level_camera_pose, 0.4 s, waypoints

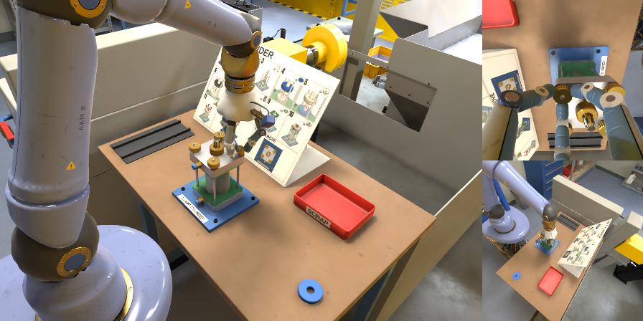R 6 482 633, 0 100 0, -99 0 -14, 21, tips 0 -20 147, 16 11 147, -14 8 146. Base. Camera 646, 2 64 77, 100 -3 0
R502621408500600500401500486021t500500500i500500500m500500500 B500500500

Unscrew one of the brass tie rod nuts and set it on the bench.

R502621408500600500407500462006t500507497i491494495m508495496
